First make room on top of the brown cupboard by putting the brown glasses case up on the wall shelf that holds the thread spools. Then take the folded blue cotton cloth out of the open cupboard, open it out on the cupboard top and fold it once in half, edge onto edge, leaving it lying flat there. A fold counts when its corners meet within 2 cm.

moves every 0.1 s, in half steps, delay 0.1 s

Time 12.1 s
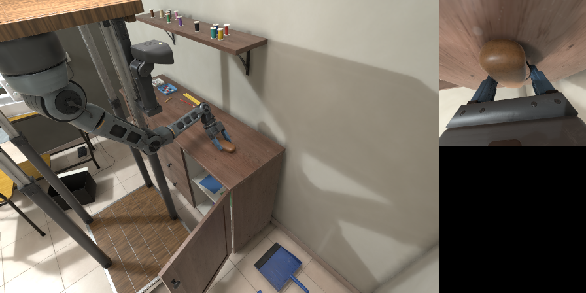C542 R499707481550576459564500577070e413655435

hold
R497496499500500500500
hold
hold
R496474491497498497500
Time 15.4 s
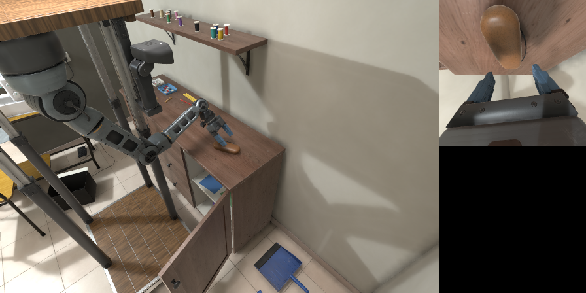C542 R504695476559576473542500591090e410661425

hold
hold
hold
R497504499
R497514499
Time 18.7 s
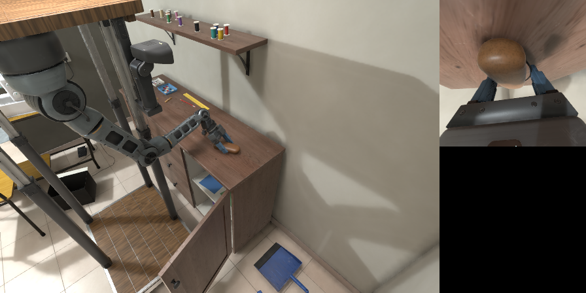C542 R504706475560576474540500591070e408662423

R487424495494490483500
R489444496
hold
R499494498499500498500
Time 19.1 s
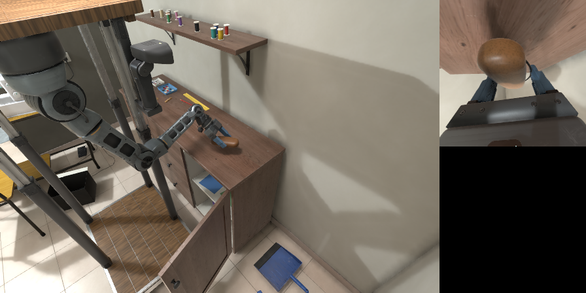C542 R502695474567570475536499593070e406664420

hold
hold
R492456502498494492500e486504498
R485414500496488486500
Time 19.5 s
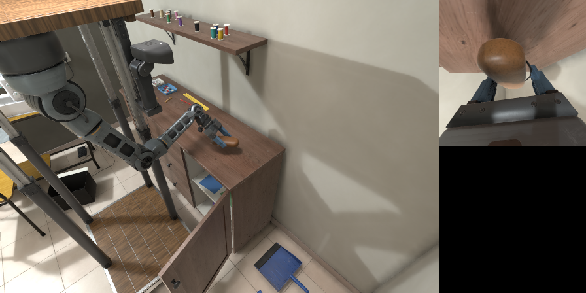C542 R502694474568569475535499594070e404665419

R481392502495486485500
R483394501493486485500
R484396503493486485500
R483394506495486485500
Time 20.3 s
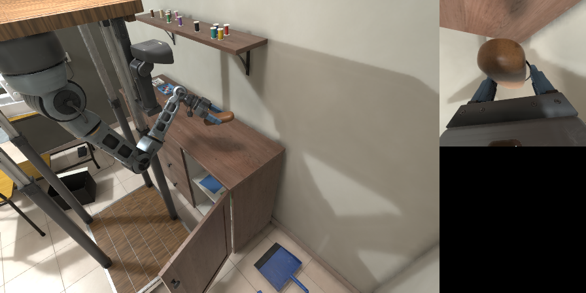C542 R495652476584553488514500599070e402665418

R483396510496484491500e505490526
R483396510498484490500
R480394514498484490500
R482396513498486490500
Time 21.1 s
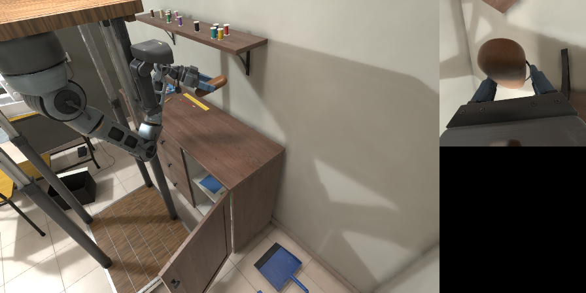C542 R489610481591541507491503600070e410658432

R481396515498486492500e525460555
R481396515500484491500
R479396516500484491500
R481398515501484493500
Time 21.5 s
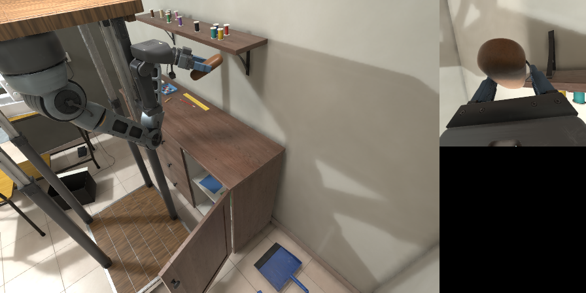C542 R485589484592536517481504598070e416648443

R480404514501486493500
R483414512501488493500
R487432510500490496500
R490450507501492497500
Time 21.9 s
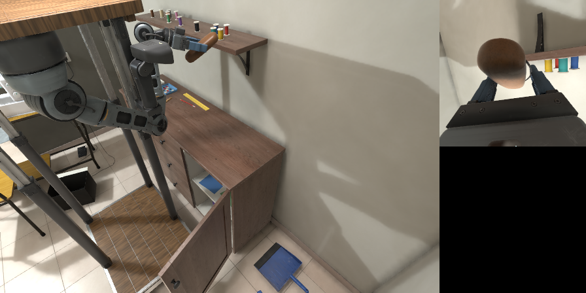C542 R482570486591532526471505596070e422638452

R491472504
Re495494509
hold
hold
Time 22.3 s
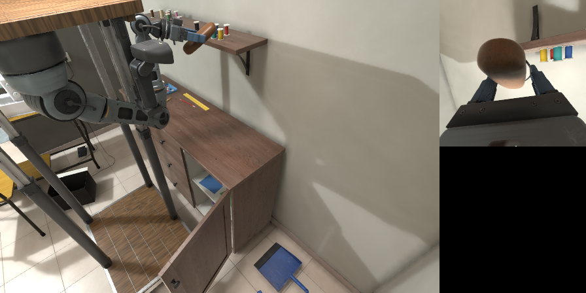C542 R481566487591531528469504595070e422635455

hold
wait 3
R494498501
hold
R496496500
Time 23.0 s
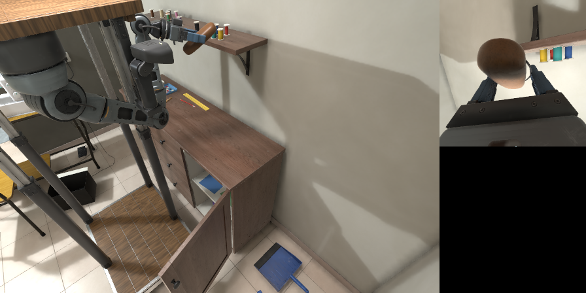C542 R481566487591531528469504595070e422636454

hold
R506494504498504501500e497494508
R522492510495510502500e492482521
R543488518490518507500e494464536
R563484522487522510500e497448546
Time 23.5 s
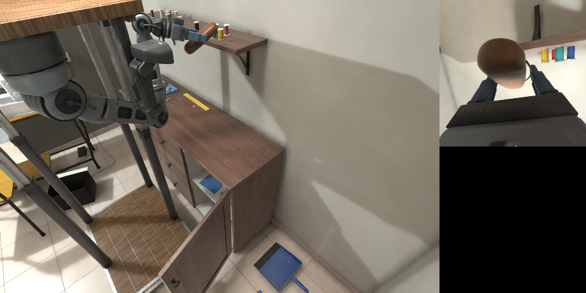C542 R485565489591533523474506596070e421632459

R572484528487520515500e509434544
R574488532488512517500e525432535
R572490533489504518500
R570494534489496520500
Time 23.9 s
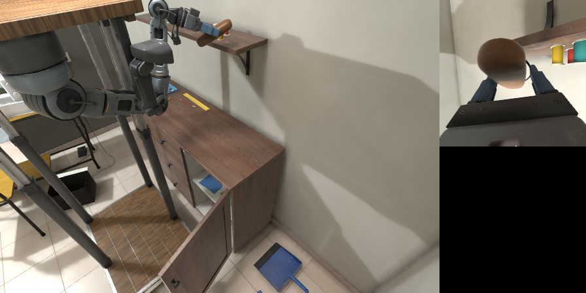C542 R500564495589545508484513598070e425618466

R565496536493488523500
R561504533496480524500
R554508532498474525500
R546510529500472524500
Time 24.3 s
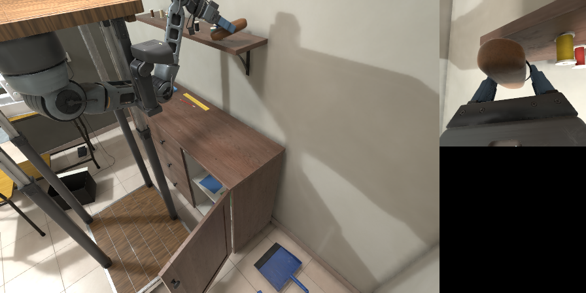C542 R515564502579560513472515595069e433606468

R536512525502470523500
R529516520503468521500
R523518516505468520500
R513518514504472518500e516476497
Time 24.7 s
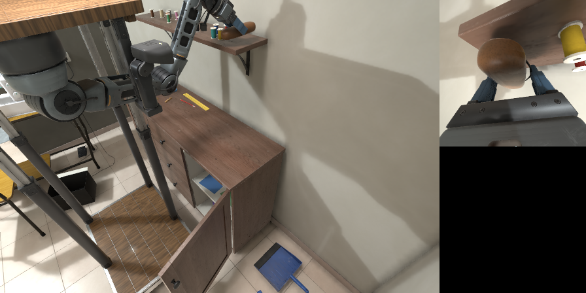C542 R523568507563571529451508587069e439599467

R507516510502476514500
R501512506502482510500
R500508500502488505500
R497502499
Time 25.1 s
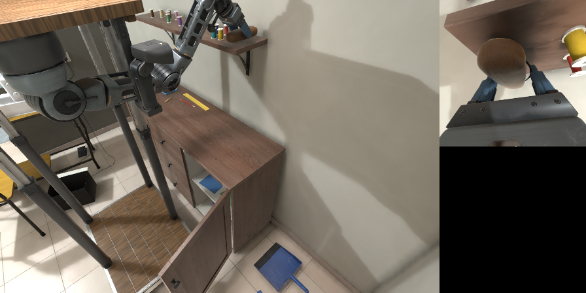C542 R525572509551576540438501578069e441597466

hold
hold
hold
R496498502
R496504502
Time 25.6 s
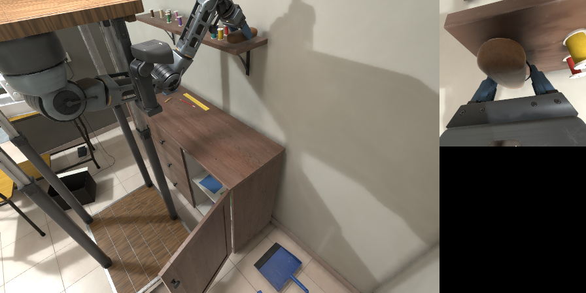C542 R525573509550576541437500577070e441597466

R496508500
R496508500
R496508500
R496508500
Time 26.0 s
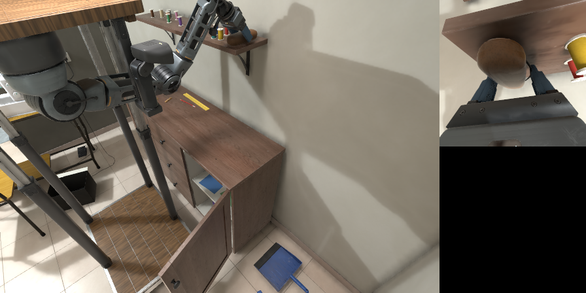C542 R525575509550576541437500577070e440599465

R496496500
hold
R498496501
hold
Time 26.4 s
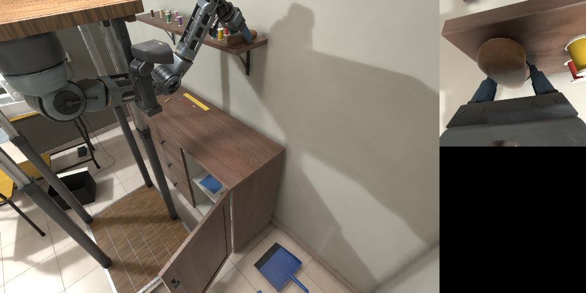C542 R525575509550576541437500577070e441599465

hold
hold
R496496500500500500524
hold
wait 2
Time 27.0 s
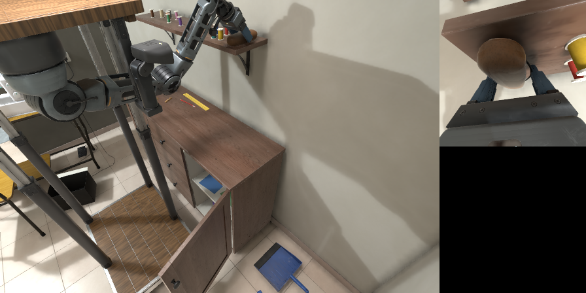C542 R525575509550576541437500577080e441599465

hold
hold
hold
hold
R489482494501500497500
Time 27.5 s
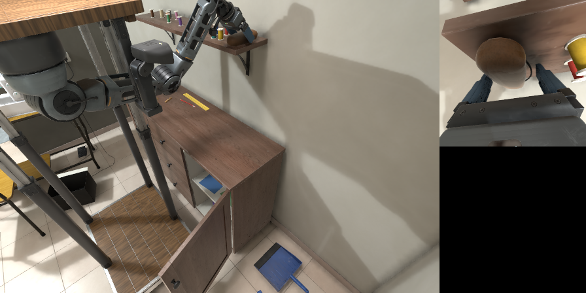C542 R525575509550576541437500577094e441599465

R477468484503500497500
R457458469508500490500
R442460456516500482500
R430470444520500476500
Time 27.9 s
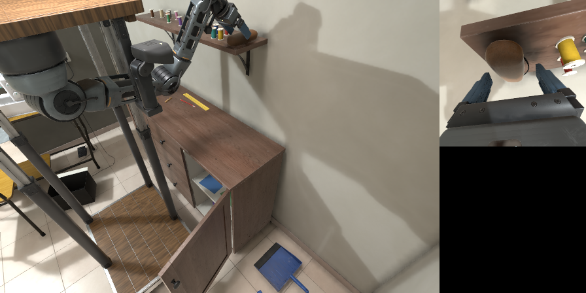C542 R517568503555570545437500577094e438603466

R425482437522498472500e455576494
R424496434524496471500
R425510433523496474500
R434532433520494476500
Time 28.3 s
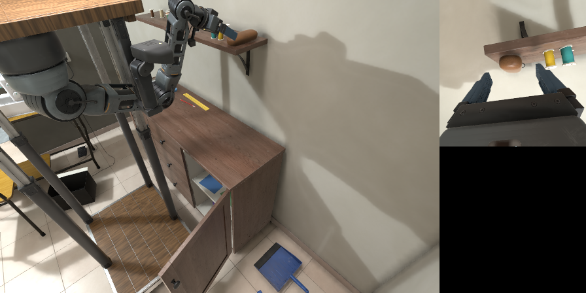C542 R502567489566549557435500576094e429621463

R442552441515492480500
R457576454506494484500e448606438
R468592468497496488500e442602430
R478604481490498492500e442596421
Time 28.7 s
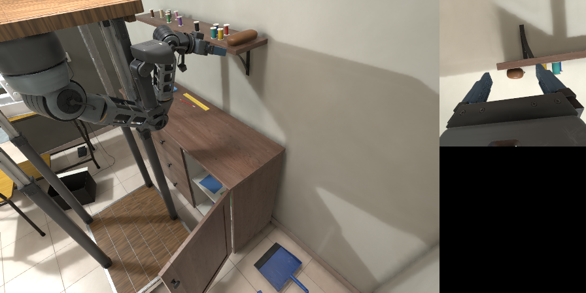C542 R493582480569538562432504573094e418642450

R485608487486498493500e446586415
R488608492484500494500e447578412
R490608492484500494500e448568410
R488608492484500494500e449562407
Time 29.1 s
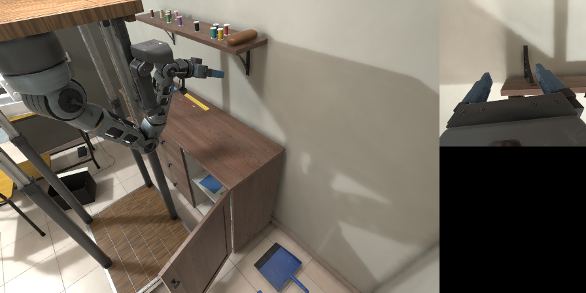C542 R491605478570541558432515572094e406659432

R485606491481498493500e449554402
R478604490481496491500e451546397
R474604487480494489500e451538393
R469604486476492487500
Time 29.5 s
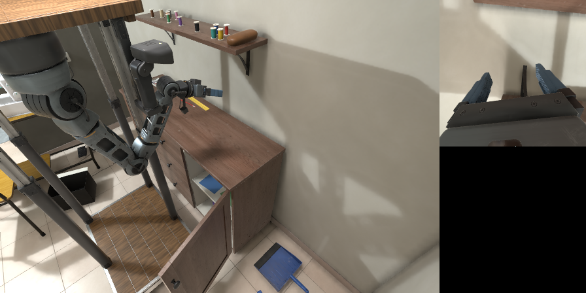C542 R488628475572544554432528567094e396669411

R465600485473490484500
R458594484473486484500
R452586482472484482500
R450578481472482482500
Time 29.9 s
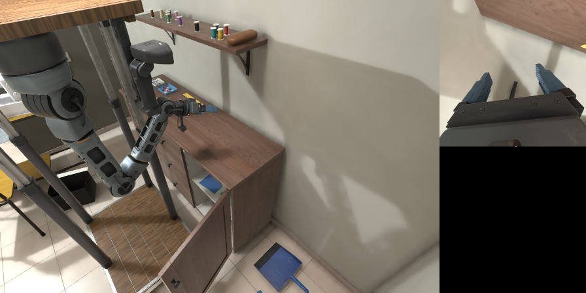C542 R480648472572546552431549553094e387672388

R450572483473482479500
R450566483473482479500e480490408
R449560484474482481500e487486414
R449552484474480481500
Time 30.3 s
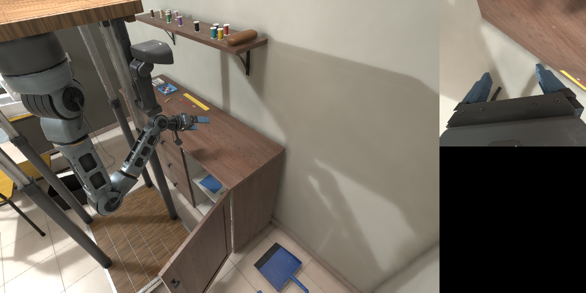C542 R470663468572546552434567533094e382671368

R449548484474480481500
R448548482474480481500
R446546483474480481500
R446546483474480481500
